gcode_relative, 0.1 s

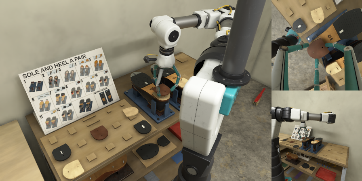R 278 -259 165, 2 -3 -100, 8 -100 3, 69, tips 0 -39 199, 35 22 199, -37 21 199. Base. Camera -67 510 823, 42 -66 -62, -84 -54 0

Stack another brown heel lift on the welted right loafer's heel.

G91 G1 X-0.2 Y-0.5 Z-1.6 A0.3 B0.5 C0.0 S54.2
